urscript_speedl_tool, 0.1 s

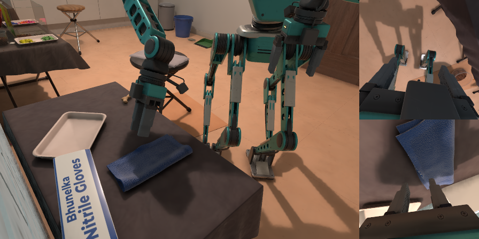R -85 371 502, -21 89 -41, 49 -27 -83, 43. L 316 228 610, 0 100 0, -100 0 6, 94. Camera 432, 3 56 83, 100 -5 0

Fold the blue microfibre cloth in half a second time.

speedl(in_tool([0.042, 0.028, -0.035, 0.17, 0.09, 0.69]), a=5) # right
rq_move(137) # right
speedl(in_tool([0.000, 0.000, 0.000, 0.00, 0.00, 0.00]), a=5) # left
rq_move(0) # left
